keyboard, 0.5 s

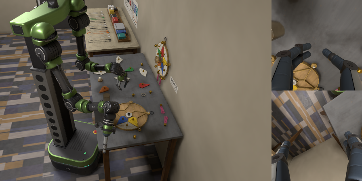R -124 1137 864, 0 100 0, 23 0 97, 126, tips 0 -75 146, 12 74 147, -12 74 147. L -67 1221 1495, 0 100 0, 78 0 63, 27, tips 0 23 145, 12 -21 146, -12 -22 147. Base. Camera 2110, 2 64 77, 100 -4 0

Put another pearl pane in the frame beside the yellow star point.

L> a3 w82 q18 x1
